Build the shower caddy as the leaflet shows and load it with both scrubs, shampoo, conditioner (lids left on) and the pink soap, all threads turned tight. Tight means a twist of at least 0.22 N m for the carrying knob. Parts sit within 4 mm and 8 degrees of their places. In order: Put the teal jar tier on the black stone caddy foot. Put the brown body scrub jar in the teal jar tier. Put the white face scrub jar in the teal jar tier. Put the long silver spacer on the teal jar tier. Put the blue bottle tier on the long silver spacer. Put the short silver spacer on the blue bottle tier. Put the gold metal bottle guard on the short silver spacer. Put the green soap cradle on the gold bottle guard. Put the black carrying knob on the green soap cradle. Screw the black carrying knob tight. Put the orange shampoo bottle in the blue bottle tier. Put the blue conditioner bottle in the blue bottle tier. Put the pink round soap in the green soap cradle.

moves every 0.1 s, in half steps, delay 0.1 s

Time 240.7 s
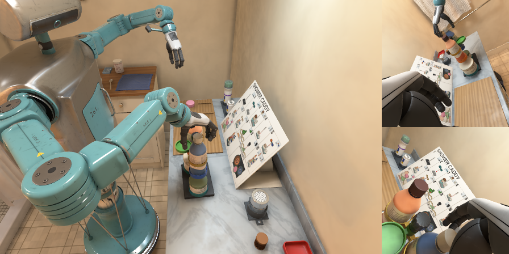C541 R501622379501600499586499551073t515503624i521590626m504590625e446576303 L478613501500600500447500585037t515479625i521427626m504427626e404581550

R488430443500478500500 L534580554t500512500i500488500m500488500
R475450419500474500500 L527588546500502500500t500514499i500486499m500486499
R465468409500472502500 L526590544t500510499i500491499
R454482406500472502500 L524592543502502499500t500505500
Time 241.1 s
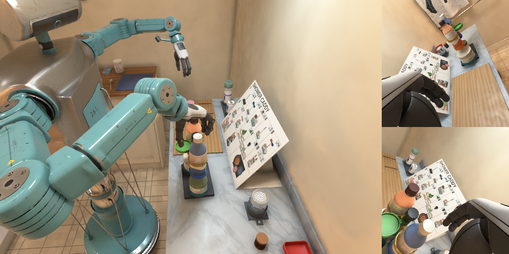C541 R496608364502600499575499566073t515503624i521590626m504590625e434574293 L485632513499600500449500586064t515493624i521413626m504413625e407586549

R447490410500472502500 L522594543
R437498414500474502500 L520594542500502500500
R435504415500476502500 L518594542500502500500
R435510415500478502500 L515594539e526526488
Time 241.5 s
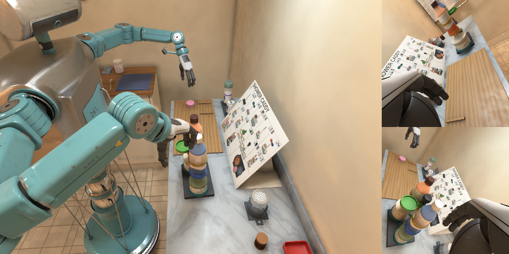C541 R484607346501600500562499579073t515503624i521590626m504590625e416578284 L490651522499600500450500587068t515494624i521412625m504411625e411592547

R434514417500480502500 L511596536e526528486
R435520422500482502500 L511594532500502498500e527534482
R440524429500482502500 L506592524
R457530450500484502500 L504578516502502500500
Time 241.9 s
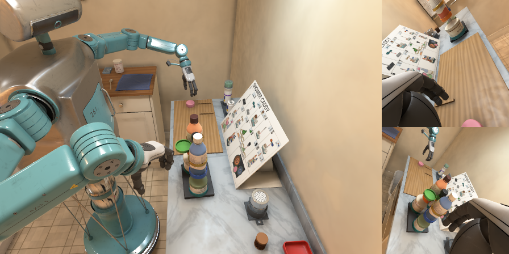C541 R472610331501600500552499585073t515503624i521590626m504590625e402581281 L492669528500600500451500587068t515494624i521412625m504411625e416597544

R474534471500486502500 L500560506502502500500
R489524487 L502532500
hold
L500500500
